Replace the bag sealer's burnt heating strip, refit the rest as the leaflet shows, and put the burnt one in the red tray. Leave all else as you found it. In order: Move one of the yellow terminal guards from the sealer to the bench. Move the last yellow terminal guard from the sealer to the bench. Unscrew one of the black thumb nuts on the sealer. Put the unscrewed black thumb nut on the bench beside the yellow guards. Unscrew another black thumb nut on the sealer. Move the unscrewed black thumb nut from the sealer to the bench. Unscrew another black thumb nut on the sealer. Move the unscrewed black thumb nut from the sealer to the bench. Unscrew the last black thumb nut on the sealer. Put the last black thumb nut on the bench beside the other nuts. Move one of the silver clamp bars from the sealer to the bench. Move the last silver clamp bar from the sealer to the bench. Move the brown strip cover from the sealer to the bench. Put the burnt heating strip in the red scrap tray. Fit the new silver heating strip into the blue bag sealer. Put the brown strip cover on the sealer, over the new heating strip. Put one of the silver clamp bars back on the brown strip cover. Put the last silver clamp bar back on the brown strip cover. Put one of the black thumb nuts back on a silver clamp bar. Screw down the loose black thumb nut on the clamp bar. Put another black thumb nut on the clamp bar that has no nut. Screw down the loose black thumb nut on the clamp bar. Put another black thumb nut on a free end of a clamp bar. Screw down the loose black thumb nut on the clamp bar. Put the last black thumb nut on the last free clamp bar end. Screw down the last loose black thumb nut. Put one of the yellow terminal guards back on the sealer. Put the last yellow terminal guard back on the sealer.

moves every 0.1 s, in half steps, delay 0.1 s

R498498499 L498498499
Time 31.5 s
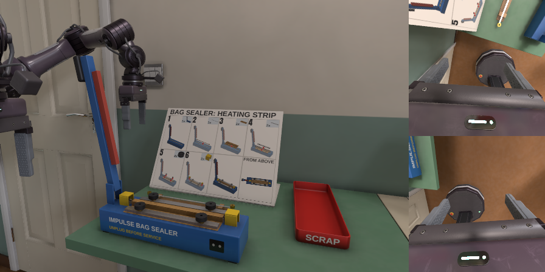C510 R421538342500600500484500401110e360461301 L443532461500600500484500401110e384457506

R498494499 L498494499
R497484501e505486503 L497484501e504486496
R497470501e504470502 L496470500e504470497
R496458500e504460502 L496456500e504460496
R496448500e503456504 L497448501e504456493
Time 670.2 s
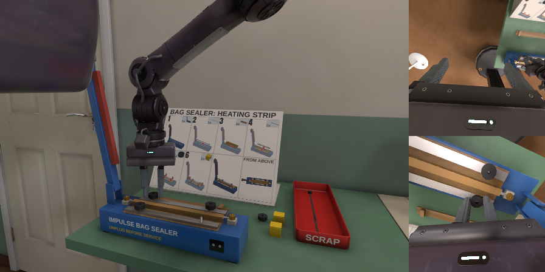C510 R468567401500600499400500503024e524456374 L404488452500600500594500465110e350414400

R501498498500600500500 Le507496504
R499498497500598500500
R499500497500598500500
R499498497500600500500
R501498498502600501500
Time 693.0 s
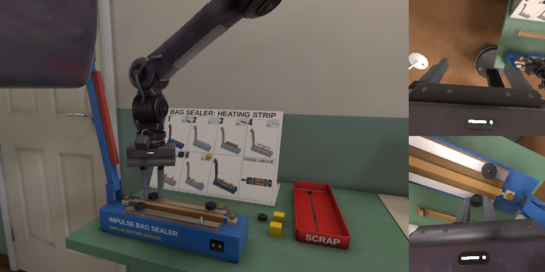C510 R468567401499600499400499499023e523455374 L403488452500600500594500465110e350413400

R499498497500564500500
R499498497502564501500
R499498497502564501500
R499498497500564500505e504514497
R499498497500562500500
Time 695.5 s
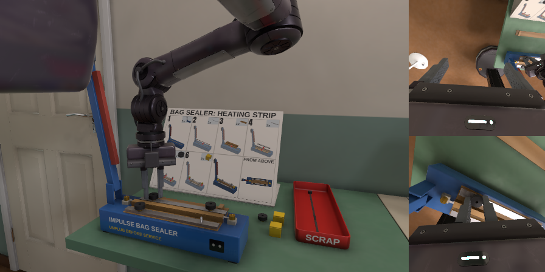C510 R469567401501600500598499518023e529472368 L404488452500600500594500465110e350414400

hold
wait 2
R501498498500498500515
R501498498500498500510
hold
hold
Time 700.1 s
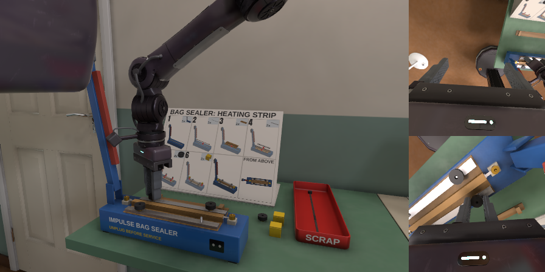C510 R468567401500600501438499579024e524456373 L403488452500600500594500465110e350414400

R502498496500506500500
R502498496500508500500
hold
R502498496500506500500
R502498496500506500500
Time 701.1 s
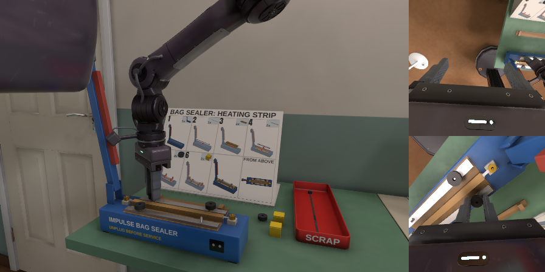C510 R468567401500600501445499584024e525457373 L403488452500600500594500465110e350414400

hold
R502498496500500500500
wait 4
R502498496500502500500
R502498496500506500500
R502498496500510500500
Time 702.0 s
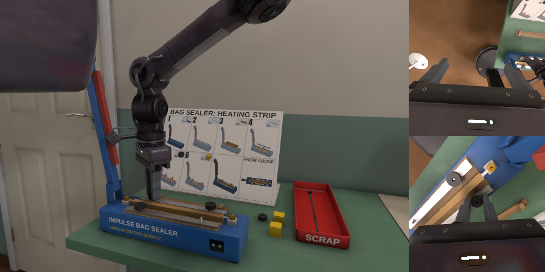C510 R468567401500600501447499585024e525457373 L403488452500600500594500465110e350414400

R502498496500512500500
hold
hold
hold
hold
hold
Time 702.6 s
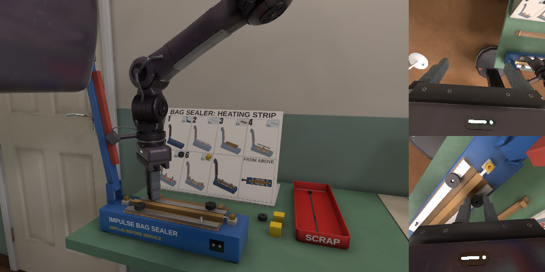C510 R468567401500600501452499588024e525458373 L403488452500600500594500465110e350414400

R502498496500506500500
R502498496500510500500
R502498496500512500500
R502498496500512500500
hold
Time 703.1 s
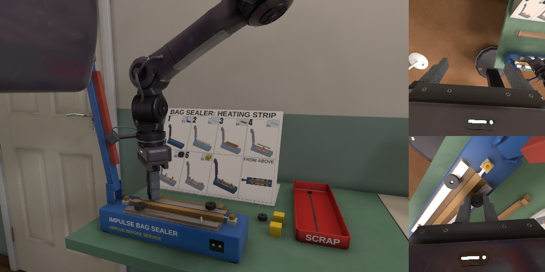C510 R468567401500600501457499590024e525458373 L403488452500600500594500465110e350414400

hold
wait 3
R502498496500502500514
R502498496500502500509
hold
hold
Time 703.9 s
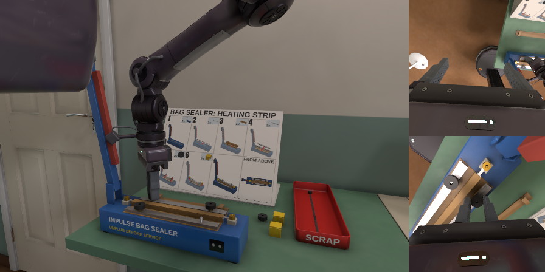C510 R468567401500600501459499591031e525459373 L403488452500600500594500465110e350414400

hold
hold
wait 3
R501496498
R501494498
R501488498
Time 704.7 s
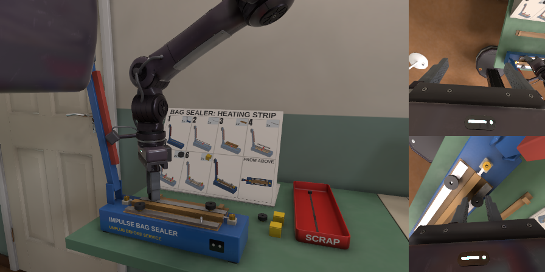C510 R468567401500600501459499591033e525459373 L403488452500600500594500465110e350414400

R499482497500498500500
R497480492
R495482484
R491488473500506500500
R487492462500514500500
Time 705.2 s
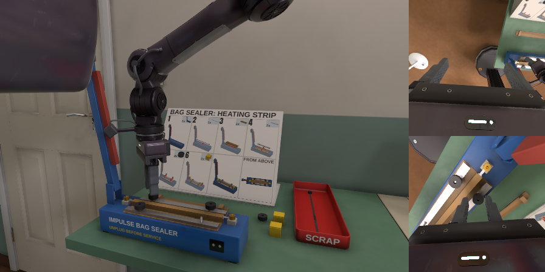C510 R467563399500600501459499591033e526456372 L403488452500600500594500465110e350414400

R486496457500522500500
R486500460500526500500
R488506465500522500500
R490512471500516500500e494508504
R494514481e494508504
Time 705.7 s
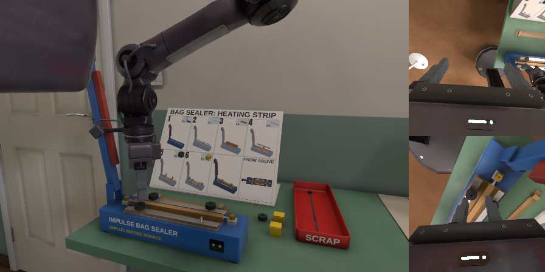C510 R464562390500600501475499597033e527459372 L403488452500600500594500465110e350414400

R499514493500502500500
R500512496
R502510496
R502508496
hold
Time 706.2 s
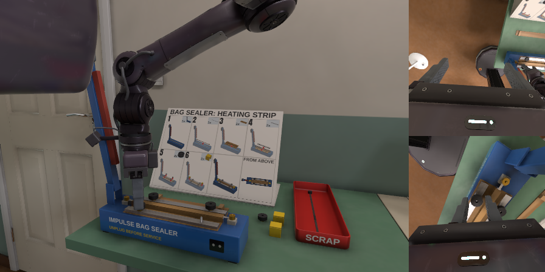C510 R463566387500600501480499598033e526461372 L403488452500600500594500465110e350414400

R499500497
hold
R501500498
hold
hold
R504500497
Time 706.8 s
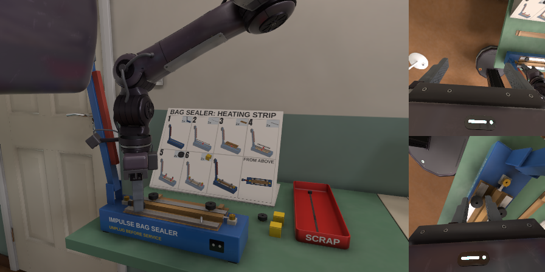C510 R463567387500600501480499598033e526462372 L403488452500600500594500465110e350414400

R505500498500500500467
R505500498
hold
hold
hold
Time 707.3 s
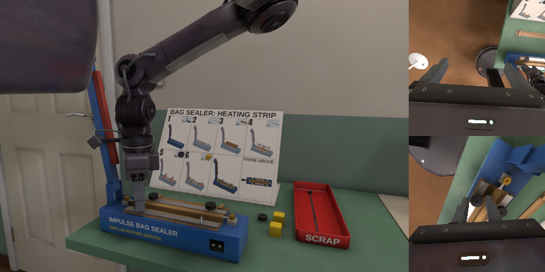C510 R464567387500600500480500598028e526462372 L403488452500600500594500465110e350414400

hold
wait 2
R501500498500504500500
R501500498500508500500
R501500498500512500500
R501500498500512500500
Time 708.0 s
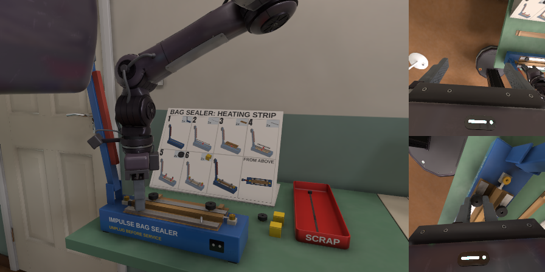C510 R464567387500600500483500598022e526462372 L403488452500600500594500465110e350414400

hold
R501500498500506500500
hold
hold
hold
hold
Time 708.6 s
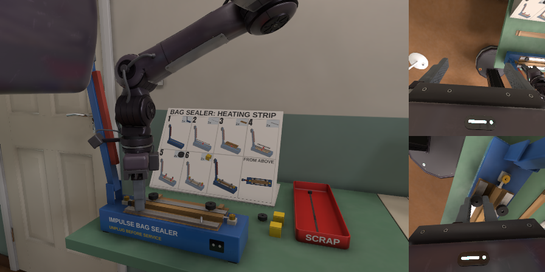C510 R464567387500600500486500599022e526463372 L403488452500600500594500465110e350414400

R501500498500502500514
R501500498500502500511
hold
hold
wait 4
R502494496
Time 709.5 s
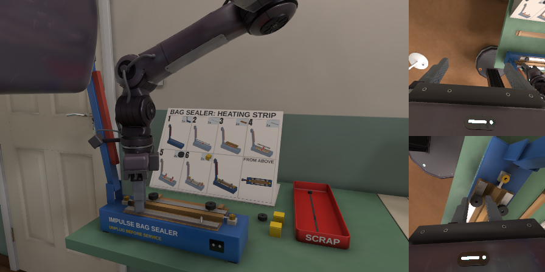C510 R464567388500600500487500599033e526463372 L403488452500600500594500465110e350414400

R501490498
R501482498502498501500
R505476498
R521476502500504500500
R538478505500510500500
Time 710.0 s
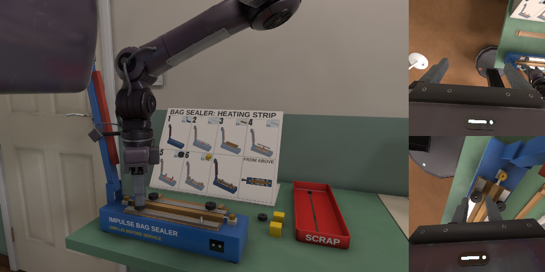C510 R464563388500600501487499599033e528461371 L403488452500600500594500465110e350414400

R555480510500512500500
R571484515500516500500e546478465
R579492517500518500500
R585498518500516500500
R588502517500516500500
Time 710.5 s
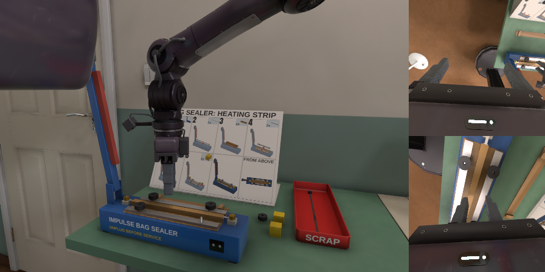C510 R482559392500600501501499600033e539456363 L404488452500600500594500465110e350413400

R588500517500518500500
R588500517500518500500
R585502518500518500500
R581508516500518500500e518496473
R579514517501516498500
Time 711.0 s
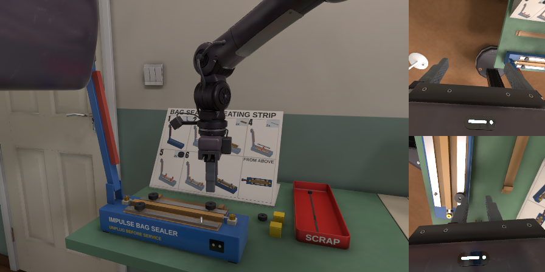C510 R507560398499600500518500598033e549455350 L404488452500600500594500465110e350414400

R574516517503514499500
R573518514502516501500
R573520514500516500500
R571520515500514500500
R556526512501510498500
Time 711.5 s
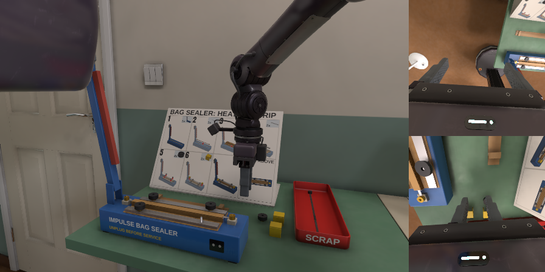C510 R528566403499600501533500595033e553456344 L404488452500600500594500465110e350414400

R543534508
R530538506
R521538504500502500500e488516519
R510534503
R503526499
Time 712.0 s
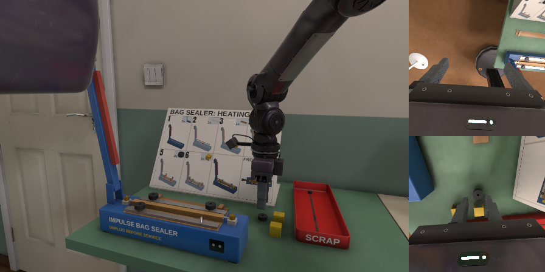C510 R538576405500600500536500593033e552461346 L404489452500600500594500465110e350414400

R497518496
R499512497
hold
R499500497
hold
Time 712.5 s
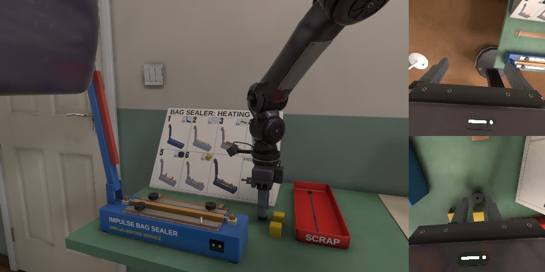C510 R538580405500600501536499593033e551463347 L404488452500600500594500465110e350414400

hold
hold
hold
hold
R496498498
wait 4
R501500498
R501504498
R501506498
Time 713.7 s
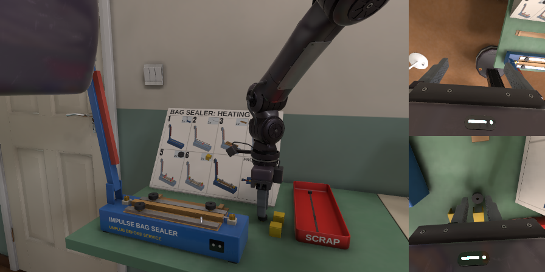C510 R538580405500600501536499593033e551463347 L404488452500600500594500465110e350414400

R501508498500498500500
R501508498
R501508498
R501508498
R501506498
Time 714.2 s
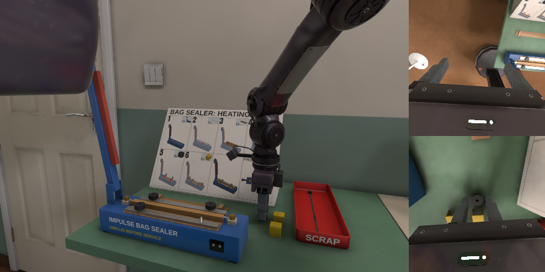C510 R538582405500600501536500593033e550465348 L404488452500600500594500465110e350414400

R501504498
hold
hold
hold
R498498499500500500496
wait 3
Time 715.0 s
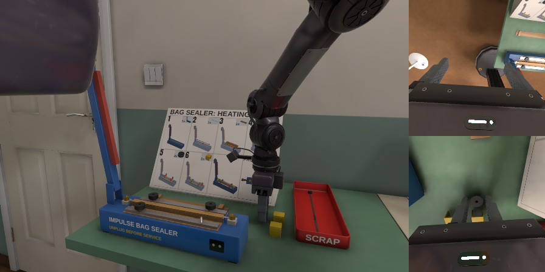C510 R538584405500600501536500593033e550466348 L404488452500600500594500465110e350414400

R499500497500500500496
hold
R499498497500500500496
hold
hold
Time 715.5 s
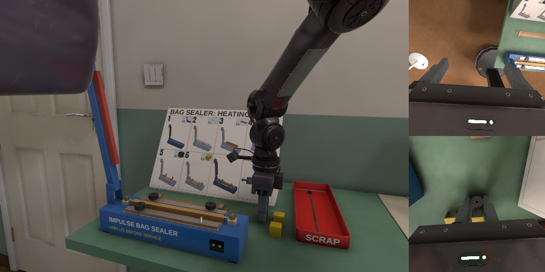C510 R538584405500600500536500593024e550466349 L404488452500600500594500465110e350414400

hold
R501498498501500498496
hold
R499498497500500500500
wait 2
R500492500e493494510 Le505490509
R498484499
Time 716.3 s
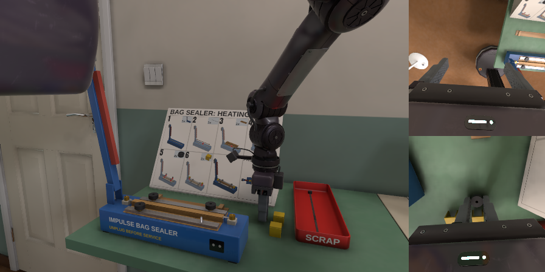C510 R538584405500600500536500593024e550466348 L404488452500600500594500465110e350414400

R496474498500498500500
R498466495500494500500
R497462496500482500500
R495468493499470502500
R493472492499466502500
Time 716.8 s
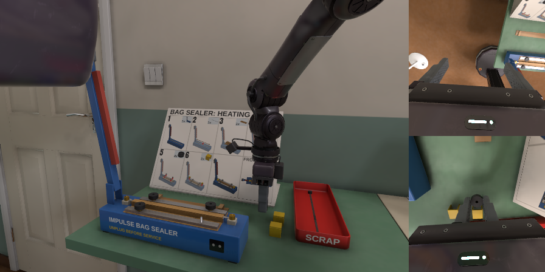C510 R538577405500600500532500595024e551461347 L404488452500600500594500465110e349413400

R495472493500464500500
R493470492500464500500
R492470494500464500500e503490495
R492470494500464500500
R493472492500464500500
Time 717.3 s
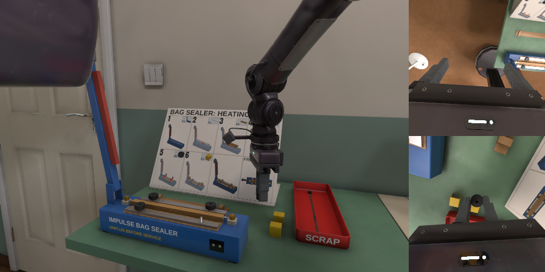C510 R536569404500600500495500600024e553456345 L404488452500600500594500465110e350413400

R491476491500464500500
R487484489500464500500
R484490488500464500500
R483492485500464500500e502506496
R485492486500464500500e502508496
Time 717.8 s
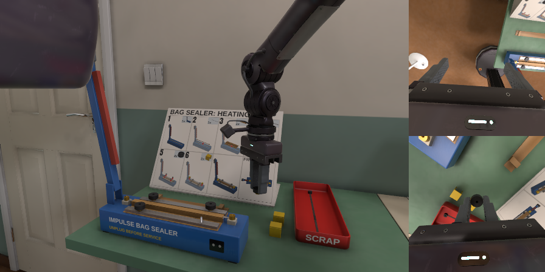C510 R533564401500600500460500592024e553452343 L404488452500600500594500465110e350413400

R486494484500464500500
R485494486500464500500
R483494485500464500500
R484494488500464500500
R485494486500464500500
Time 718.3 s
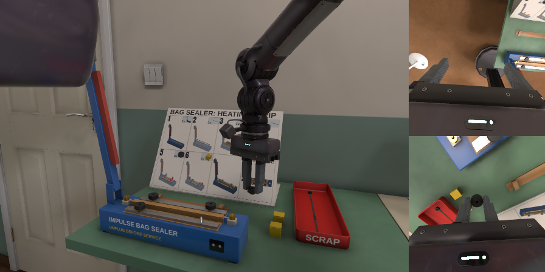C510 R529562398500600500433500574024e554451341 L404488452500600500594500465110e350413400

R483494485500464500500e501504498
R485492486500464500500e502508496
R485492486500464500500
R485492486500464500500e500504500
R483494485500464500500e502512496
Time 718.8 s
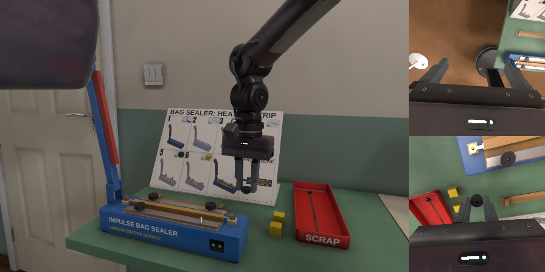C510 R524560394500600500410500543024e555451340 L404488452500600500594500465110e350413400

R483494485500466500500
R483494485500464500500
R482494487500464500500
R480496486500464500500
R479498483500464500500
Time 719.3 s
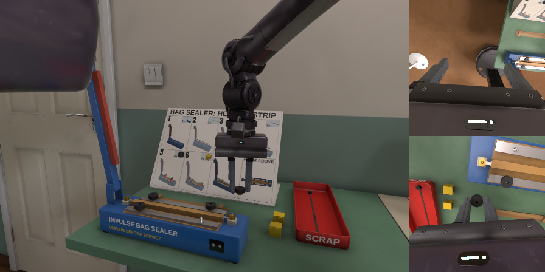C510 R520559391500600499401500513024e556451338 L404488452500600500594500465110e350414400

R480500481500464500500
R480500481500464500500
R479500483500464500500
R479500483499464502500e503512499
R479500483499464502500
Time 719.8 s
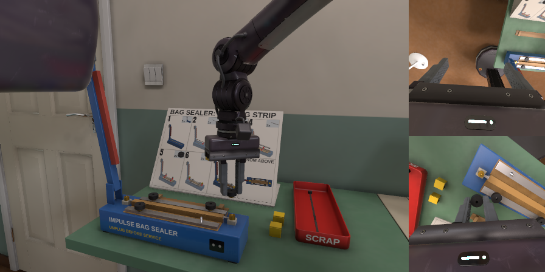C510 R515559387500600500403500478024e555451339 L404488452500600500594500465110e350414400

R480500481500464500500
R478500480500464500500
R479500483502464501500
R479500483500464500500
R480500481500464500500
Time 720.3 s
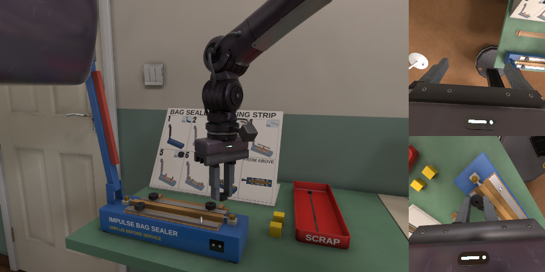C510 R508559382500600500418500442024e555452339 L404488452500600500594500465110e350413401

R482500482500464500500
R482500482500466500500
R479500483500466500500
R479500483500464500500
R479500483500464500500
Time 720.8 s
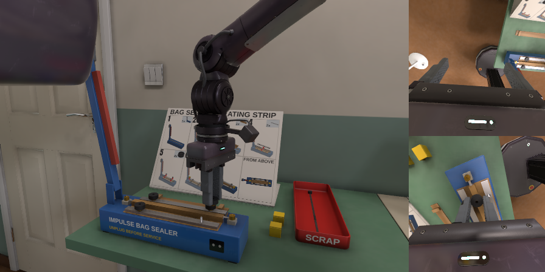C510 R503560378500600499443500418024e554452341 L404488452500600500594500465110e350413401

R481500484500466500500e493496514
R483508485500478500500e491498513
R487514489
R495514493
R497510496e502518501
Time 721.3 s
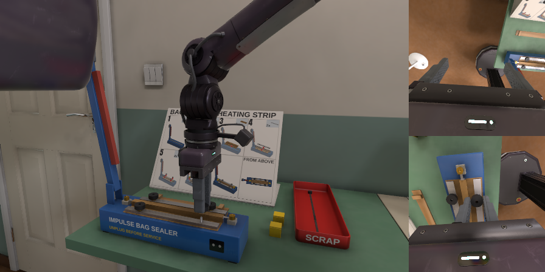C510 R498562374501600499464500407024e553452344 L403489452500600500594500465110e350414400

R499508497e504520496
R501504498e503514495 Le504500504
hold
hold
hold
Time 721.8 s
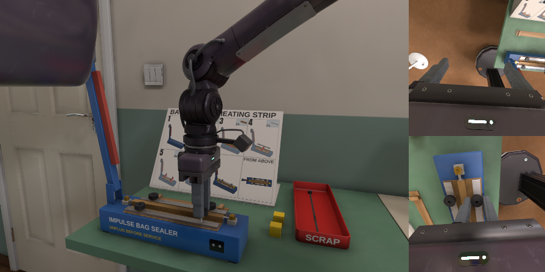C510 R498564374500600499464500407024e553456344 L404489452500600500594500465110e350413401

R499500497
hold
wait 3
R496500498
hold
hold
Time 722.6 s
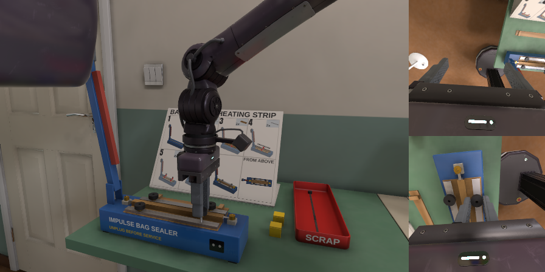C510 R498564374500600499464500407024e553455344 L404488452500600500594500465110e350413401

R499498497
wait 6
R501500498
hold
hold
R500500496
R499502497
R499502497
R499502497
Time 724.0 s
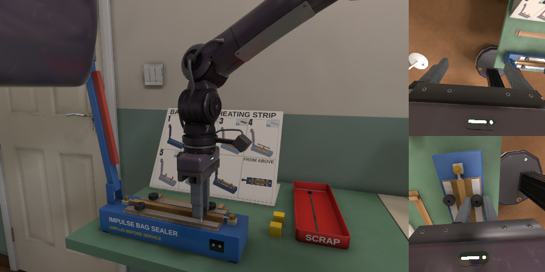C510 R498564374500600499464500407024e553456344 L404488452500600500594500465110e350413401

R501502498
R501502498
R499502497
R499502497
R501502498
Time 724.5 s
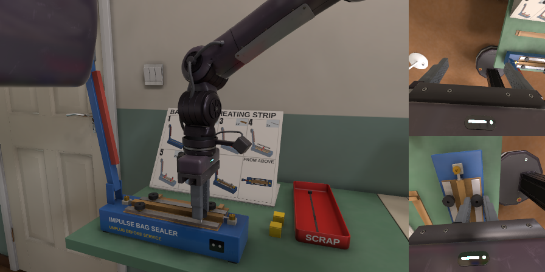C510 R498565374500600499464500407024e553456344 L404488452500600500594500465110e350413401

R501502498
R501502498
R499502497
R499502497
R501502498
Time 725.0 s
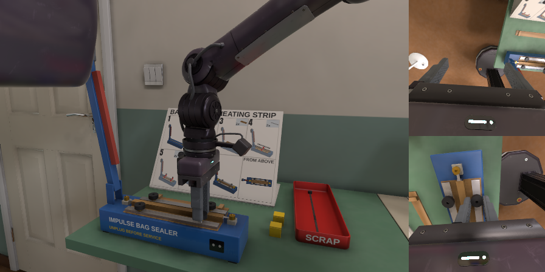C510 R498566374500600499464500407024e553457344 L404488452500600500594500465110e350413401

R499502497
R499498497
hold
hold
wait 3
R499500497500520500500
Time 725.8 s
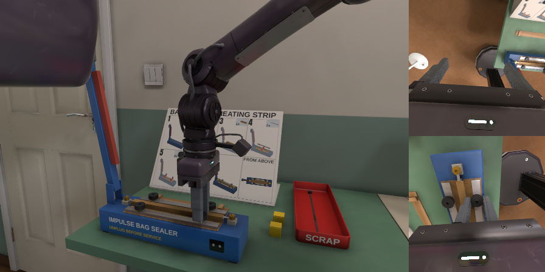C510 R498566374501600500464500407024e553457344 L404488452500600500594500465110e350413401

R501500498500540500500
R501500498500558500500
R501502498500572500500
R501502498500576500500
R501502498500576500500
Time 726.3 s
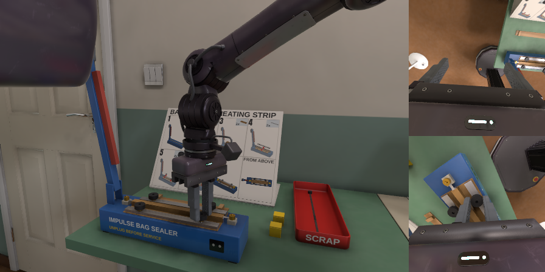C510 R498566374500600499424500436024e554459343 L404488452500600500594500465110e350413401

R501502498500576500500e502508496
R501502498500576500500
R501502498500576500500
R502502496500576500500
R502502496500576500505
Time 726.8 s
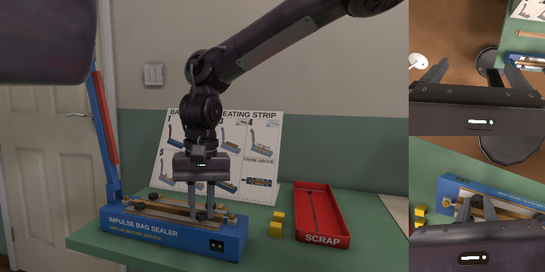C510 R498566374500600499400500504024e554462341 L404488452500600500594500465110e350413401

R502502496501576498500
R502502496501576498500e501508498
R502502496500576500500e501506498
R502502496500576500500e500508496
R502500496500576500500e500510496
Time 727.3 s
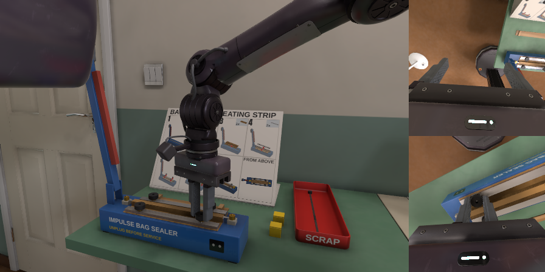C510 R498566374499600500424500565023e555465338 L403488452500600500594500465110e350413401

R502500496500576500500e499510497
R502500496500576500500
R502500496500576500500
R502500496498576499500
R502500496498578499500
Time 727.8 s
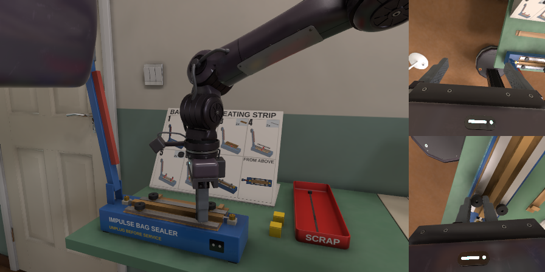C510 R498566374499600500487499599023e556468336 L404488452500600500594500465110e350413401

R500500496500576500500
R500500496500576500500e498504499
R500500496500576500500e499504502
R500500496500576500500e498508499
R500500496500576500500e498510499
